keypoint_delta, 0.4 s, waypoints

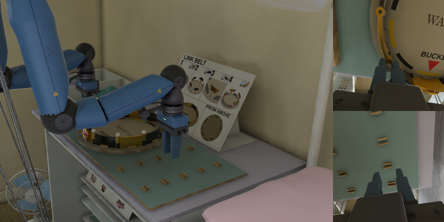R 25 536 1114, 0 100 0, 56 0 -83, 30. L -294 560 1521, 0 100 0, 57 0 -82, 13. Base. Camera 648, 1 34 94, 100 -2 0

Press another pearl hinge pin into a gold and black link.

R500500501501501500501500500 L500507500492500510507500489 B500500500
